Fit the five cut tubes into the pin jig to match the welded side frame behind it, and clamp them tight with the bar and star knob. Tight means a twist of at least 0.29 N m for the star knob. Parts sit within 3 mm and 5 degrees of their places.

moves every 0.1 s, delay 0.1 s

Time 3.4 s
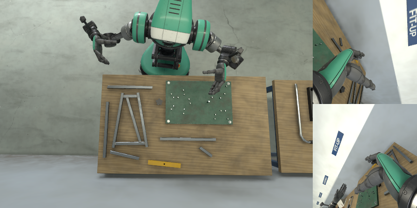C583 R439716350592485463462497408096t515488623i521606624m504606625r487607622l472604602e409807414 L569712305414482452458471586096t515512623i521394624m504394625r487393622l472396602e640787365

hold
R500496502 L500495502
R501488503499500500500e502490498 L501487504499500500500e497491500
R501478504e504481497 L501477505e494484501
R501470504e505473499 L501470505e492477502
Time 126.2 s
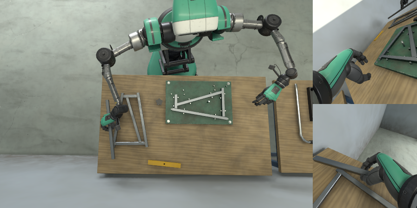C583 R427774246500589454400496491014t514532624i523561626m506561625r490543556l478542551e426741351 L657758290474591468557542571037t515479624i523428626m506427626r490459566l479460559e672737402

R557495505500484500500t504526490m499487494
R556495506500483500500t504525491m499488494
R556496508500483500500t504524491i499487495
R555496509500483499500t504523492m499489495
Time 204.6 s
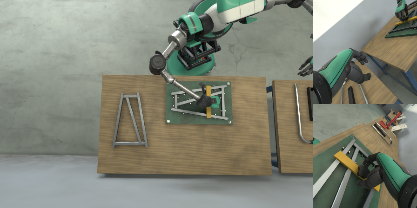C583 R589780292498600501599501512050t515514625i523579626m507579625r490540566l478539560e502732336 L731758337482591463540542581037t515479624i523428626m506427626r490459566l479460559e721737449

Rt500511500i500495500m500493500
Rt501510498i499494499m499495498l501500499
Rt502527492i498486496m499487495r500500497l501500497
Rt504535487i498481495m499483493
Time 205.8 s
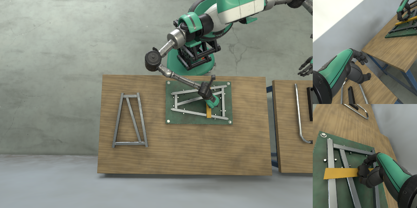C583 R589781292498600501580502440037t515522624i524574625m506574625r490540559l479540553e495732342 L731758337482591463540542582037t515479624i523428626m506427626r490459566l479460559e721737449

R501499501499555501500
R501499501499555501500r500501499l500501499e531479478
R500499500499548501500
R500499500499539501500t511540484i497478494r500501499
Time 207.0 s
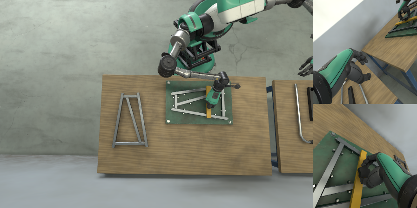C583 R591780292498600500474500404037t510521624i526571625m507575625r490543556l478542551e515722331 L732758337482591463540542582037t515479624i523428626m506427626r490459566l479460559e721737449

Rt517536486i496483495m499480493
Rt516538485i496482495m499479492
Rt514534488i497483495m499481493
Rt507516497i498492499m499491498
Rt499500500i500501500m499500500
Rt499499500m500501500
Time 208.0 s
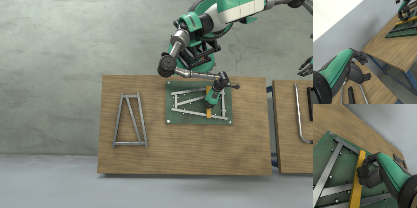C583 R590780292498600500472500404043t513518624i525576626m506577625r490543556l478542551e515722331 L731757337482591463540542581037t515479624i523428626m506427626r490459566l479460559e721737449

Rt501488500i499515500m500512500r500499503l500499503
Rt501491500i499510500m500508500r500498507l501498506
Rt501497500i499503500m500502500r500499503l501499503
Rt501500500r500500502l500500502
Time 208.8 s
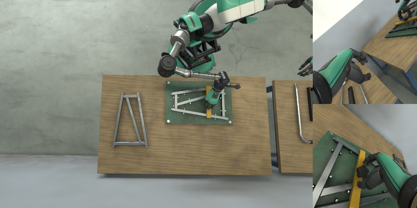C583 R590777291498600500472499404064t515507624i524587626m506587626r490541564l478539558e514721331 L731758337482591463540542581037t515479624i523428626m506427626r490459566l479460559e721737449

R486468496495491500500e478495515
R480467495493487500500e471502519
R478468493491485501500r500499501
R477470492490485500500
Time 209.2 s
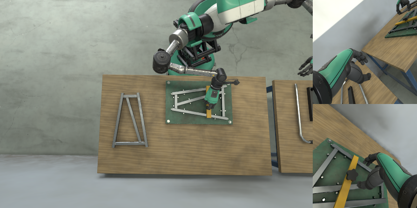C583 R583764289498600491488490401064t515507624i524586626m506587626r490541565l479539559e504721338 L731757337482591462540542581037t515479624i523428626m506427626r490459566l479460559e721737449

R477472493491485500500
R478474493491486499500
R480476494492487499500
R484482495494490499500
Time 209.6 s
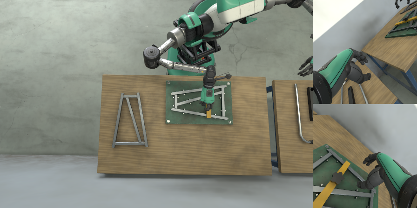C583 R574754286502598478507478403064t515507624i524586626m506587626r490540566l479539559e492728347 L731758337482591463540542581037t515479624i523428626m506427626r490459566l479460559e721737449

R488486496495493499500
R493493498497496500500
hold
R500499500
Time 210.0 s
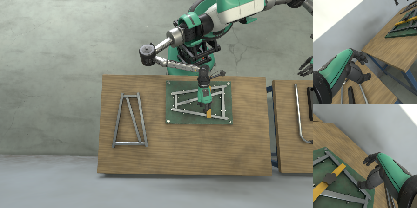C583 R571750284504597474514474405064t515507624i524586626m506587626r490540566l479539559e489731351 L731757337482591463540542581037t515479624i523428626m506427626r490459566l479460559e721737449

hold
hold
hold
hold
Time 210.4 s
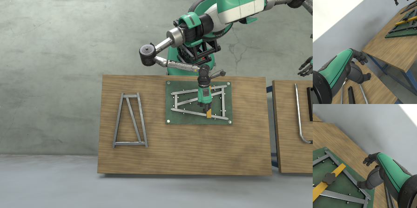C583 R571750284504597474514474404064t515507624i524586626m506587626r490540566l479539559e489731351 L731757337482591463540542581037t515479624i523428626m506427626r490459566l479460559e721737449

hold
hold
hold
hold
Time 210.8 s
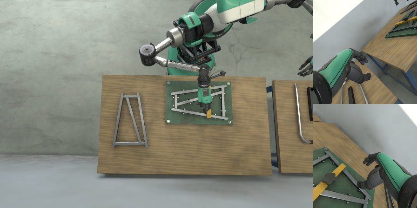C583 R571750284504597474514474404064t515507624i524586626m506587626r490540566l479539559e489731351 L731757337482591463540542581037t515479624i523428626m506427626r490459566l479460559e721737449

done
